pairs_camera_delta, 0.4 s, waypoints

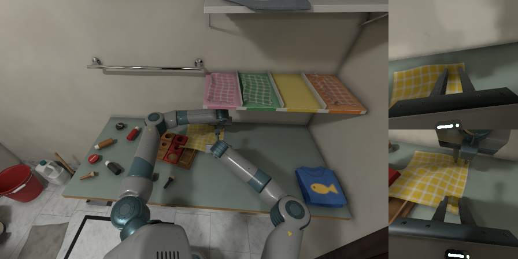R 131 114 1038, 7 10 99, 100 4 -7, 33. L 160 -15 1167, 7 24 97, 100 4 -8, 33. Base. Camera 834, -3 -71 -71

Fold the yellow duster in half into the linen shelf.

R: position x=+14 y=+3 z=+2 rotation rx=-0.2 ry=+0.6 rz=-0.1 grip=+1 | L: position x=+13 y=+4 z=+2 rotation rx=-0.3 ry=+0.4 rz=+0.1 grip=+1 | base forward=+0 left=+0 turn_left=+0.1
